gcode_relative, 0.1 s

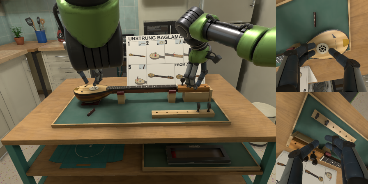R 532 -25 1009, -2 3 -100, -63 78 4, 15, tips 0 -16 145, 12 15 147, -12 16 147. L 598 410 1005, 0 0 -100, 35 94 0, 34, tips 0 26 145, 12 -25 146, -12 -25 147. Base. Camera -102 162 1289, 90 6 -44, 4 -100 -5

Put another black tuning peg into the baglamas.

T1 G91 G1 X-4.0 Y-0.9 Z-3.7 A0.4 B0.3 C-3.4 S14.8
T2 G91 G1 X0.0 Y0.0 Z0.0 A0.0 B0.0 C0.0 S33.8
